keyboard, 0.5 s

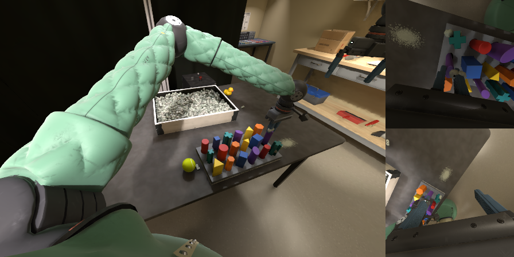R 590 191 495, 0 100 0, 91 0 -41, 110. L 393 448 473, 0 100 0, -93 0 -36, 18. Base. Head 24 42. Camera 590, 0 68 73, 100 1 0

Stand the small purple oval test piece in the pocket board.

L> a1 f2 w2 x9
